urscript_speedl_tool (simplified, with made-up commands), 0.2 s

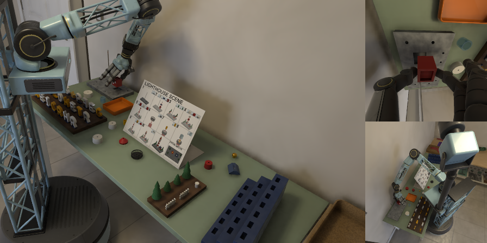R -353 844 1779, -33 94 13, -68 -14 -72, 37, tips 0 -32 176, 30 97 176, 0 29 178, -30 105 172. Base. Camera 951, 4 54 84, 100 -8 0

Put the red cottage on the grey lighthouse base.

speedl(in_tool([-0.023, -0.051, 0.092, -0.04, -0.02, -0.13]), a=5)
rq_move(218)
set_thumb([0.000, 0.000, 0.000])
set_index([0.000, 0.000, 0.000])
set_middle([0.000, 0.000, 0.000])
set_ring([0.000, 0.000, 0.000])
set_base([0.000, 0.000, 0.00])
